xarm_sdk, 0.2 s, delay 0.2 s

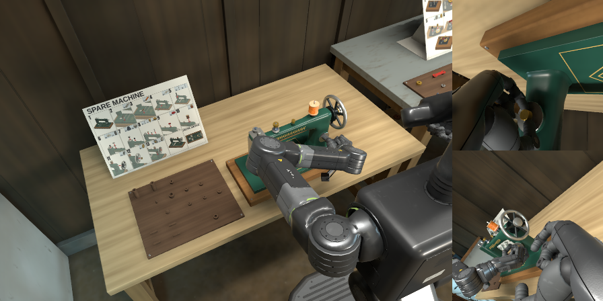R 306 -384 195, -6 100 0, 100 6 0, 32, tips 15 15 109, 16 79 109, 7 43 74, -10 41 66, -22 40 59. L 495 -102 118, 100 5 0, -3 57 82, 6, tips 17 -31 107, 18 -60 108, 6 -45 63, -10 -43 56, -22 -42 50. Base. Camera -195 483 1036, 64 -19 -75, -37 -93 -8
right.set_servo_cartesian([306.4, -384.1, 195.2, -75.8, -89.8, -10.9])
right.set_gripper_position(280)
right.move_thumb(15.2, 14.6, 108.7)
right.move_index(15.8, 79.4, 109.0)
right.move_middle(6.6, 43.2, 74.3)
right.move_ring(-10.3, 40.7, 66.1)
right.move_little(-21.6, 39.6, 59.1)
left.set_servo_cartesian([494.9, -101.8, 118.0, 90.1, 35.0, 92.9])
left.set_gripper_position(57)
left.move_thumb(16.6, -31.3, 107.0)
left.move_index(18.3, -60.1, 107.8)
left.move_middle(6.3, -45.1, 62.9)
left.move_ring(-9.8, -43.1, 55.5)
left.move_little(-21.7, -41.6, 50.4)
base.move(0.0, 0.0, 0.0)

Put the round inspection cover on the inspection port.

right.set_servo_cartesian([306.5, -384.2, 195.2, -77.5, -89.8, -9.2])
right.set_gripper_position(282)
right.move_index(15.7, 79.5, 109.1)
right.move_middle(6.6, 43.2, 74.4)
right.move_ring(-10.3, 40.8, 66.2)
right.move_little(-21.4, 39.6, 58.4)
left.set_servo_cartesian([495.2, -102.1, 118.7, 90.1, 35.0, 92.8])
left.set_gripper_position(222)
left.move_thumb(16.7, -17.6, 106.2)
left.move_index(16.3, -71.7, 107.8)
left.move_middle(6.3, -45.1, 68.9)
left.move_ring(-9.7, -40.6, 63.2)
left.move_little(-21.7, -39.6, 55.4)
base.move(0.0, -0.1, 0.0)
